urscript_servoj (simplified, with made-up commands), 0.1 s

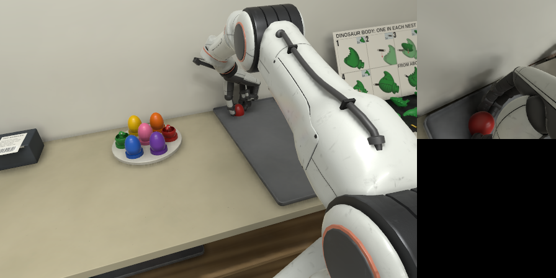R joints 24 66 46 -56 61 60, 775 -427 27, 0 0 -100, 17 -99 0, 38, tips 21 36 176, 34 94 178, 9 95 178, -14 57 89, -30 56 80. Torso joints 494. Base. Camera 42 215 521, 70 -47 -55, -59 -81 -6
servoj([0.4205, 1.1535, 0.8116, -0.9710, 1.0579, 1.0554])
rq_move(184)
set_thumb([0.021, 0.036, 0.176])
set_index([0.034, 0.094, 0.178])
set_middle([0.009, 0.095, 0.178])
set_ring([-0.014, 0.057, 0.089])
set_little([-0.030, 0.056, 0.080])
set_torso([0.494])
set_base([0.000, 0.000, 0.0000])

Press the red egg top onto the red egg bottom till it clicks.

rq_move(212)
set_thumb([0.022, 0.048, 0.174])
set_index([0.033, 0.086, 0.176])
set_middle([0.009, 0.090, 0.176])
set_ring([-0.014, 0.058, 0.085])
set_little([-0.029, 0.057, 0.077])
